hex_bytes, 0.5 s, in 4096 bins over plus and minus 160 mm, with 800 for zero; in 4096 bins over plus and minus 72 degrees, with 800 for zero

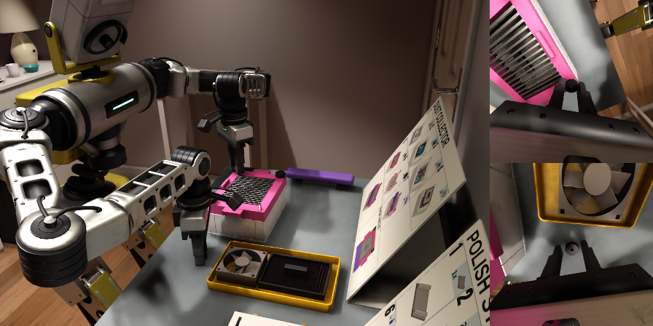R -122 536 707, -1 100 0, -1 0 -100, 36. L -45 453 944, 0 100 0, -45 0 89, 23. Base. Camera 1351, -2 43 90, 100 6 0

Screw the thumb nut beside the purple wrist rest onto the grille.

800800800800800800ACC8007FB803801802CBBD2C800800800
